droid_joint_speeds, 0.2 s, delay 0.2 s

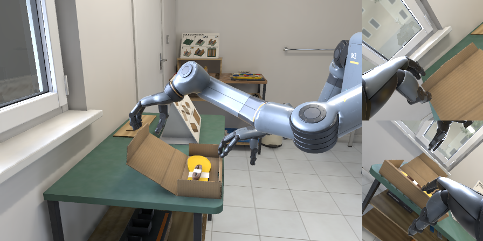R joints 3 27 -53 121 -27 -69 59, 472 -47 64, 30 0 -95, 95 9 30, 96, tips 17 -13 122, 29 102 125, 6 107 125, -18 107 121. L joints 56 26 -44 76 21 -64 46, 763 67 206, 23 0 -97, -97 10 -23, 47, tips 17 -15 124, 26 -79 125, 6 -79 124, -15 -79 121. Torso joints 630. Base. Camera 546 909 489, 13 -95 -29, -99 -13 -1

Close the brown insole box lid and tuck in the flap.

[-0.02, -0.03, -0.01, -0.20, -0.06, 0.15, 0.09, 0.00, 0.000, 0.000, 0.000, -0.003, 0.005, 0.002, 0.000, 0.000, 0.000, 0.000, 0.000, 0.000, 0.29, -0.40, -0.14, -1.03, 0.09, 0.54, -0.09, 0.64, 0.000, -0.016, 0.000, -0.001, 0.019, 0.000, 0.000, 0.010, 0.000, 0.000, 0.015, 0.000, -0.001, 0.000, 0.000, 0.00]
